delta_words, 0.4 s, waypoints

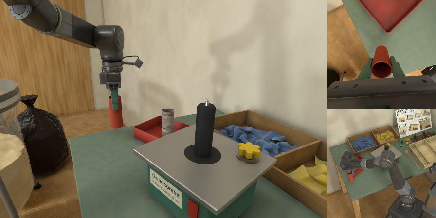R -167 251 711, 0 100 0, 19 0 -98, 42. Camera 377, 0 35 94, 100 -1 0

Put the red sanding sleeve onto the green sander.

R right 11 up 76 near 14 tipaway 0 close 10
